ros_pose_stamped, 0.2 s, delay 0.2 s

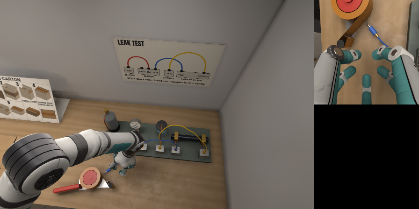R 476 -132 111, -32 27 -91, 70 -58 -42, 42, tips 0 -29 147, 28 -9 146, 17 24 146, -17 24 147, -28 -9 147. Base. Camera 337 -389 1069, 49 19 -85, 37 -93 0
pose: {position: {x: 0.4764, y: -0.1317, z: 0.1110}, orientation: {x: -0.885, y: -0.414, z: 0.090, w: 0.194}}
gripper: {position: 0.0425}
thumb: {thumb_x: 0.0000, thumb_y: -0.0291, thumb_z: 0.1468}
index: {index_x: 0.0277, index_y: -0.0092, index_z: 0.1462}
middle: {middle_x: 0.0171, middle_y: 0.0235, middle_z: 0.1465}
ring: {ring_x: -0.0173, ring_y: 0.0239, ring_z: 0.1469}
little: {little_x: -0.0279, little_y: -0.0093, little_z: 0.1466}
base: {forward: 0.0000, left: 0.0000, turn_left: 0.000}

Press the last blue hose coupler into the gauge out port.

pose: {position: {x: 0.4590, y: -0.0847, z: 0.0833}, orientation: {x: -0.864, y: -0.421, z: 0.123, w: 0.246}}
gripper: {position: 0.0422}
thumb: {thumb_x: 0.0000, thumb_y: -0.0298, thumb_z: 0.1464}
index: {index_x: 0.0278, index_y: -0.0093, index_z: 0.1462}
middle: {middle_x: 0.0173, middle_y: 0.0242, middle_z: 0.1471}
ring: {ring_x: -0.0170, ring_y: 0.0237, ring_z: 0.1468}
little: {little_x: -0.0278, little_y: -0.0094, little_z: 0.1471}
base: {forward: 0.0000, left: -0.0002, turn_left: 0.000}
